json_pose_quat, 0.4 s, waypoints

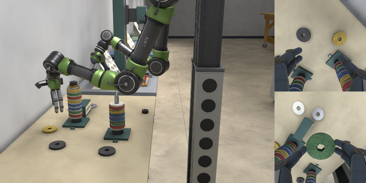R 460 -273 217, 0 -1 -100, -74 -68 0, 69, tips 0 -43 145, 12 43 146, -12 43 146. L 590 89 165, -2 0 -100, 53 -85 -1, 93, tips 0 56 146, 12 -55 146, -12 -54 147. Base. Camera 82 1358 631, 9 -95 -29, -100 -9 -1
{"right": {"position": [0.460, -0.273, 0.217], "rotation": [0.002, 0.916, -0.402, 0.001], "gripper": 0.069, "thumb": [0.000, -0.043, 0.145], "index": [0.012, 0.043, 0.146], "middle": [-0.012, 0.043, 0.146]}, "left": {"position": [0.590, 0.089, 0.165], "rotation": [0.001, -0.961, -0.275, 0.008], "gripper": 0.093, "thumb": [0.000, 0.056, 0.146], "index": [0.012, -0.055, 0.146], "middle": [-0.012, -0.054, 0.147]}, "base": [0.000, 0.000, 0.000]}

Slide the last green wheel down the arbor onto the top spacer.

{"right": {"position": [0.389, -0.133, 0.256], "rotation": [-0.002, 0.967, -0.256, -0.002], "gripper": 0.054, "thumb": [0.000, -0.032, 0.144], "index": [0.012, 0.034, 0.146], "middle": [-0.012, 0.035, 0.146]}, "left": {"position": [0.665, 0.020, 0.052], "rotation": [-0.001, -0.949, -0.315, 0.003], "gripper": 0.094, "index": [0.012, -0.054, 0.146], "middle": [-0.012, -0.055, 0.146]}}
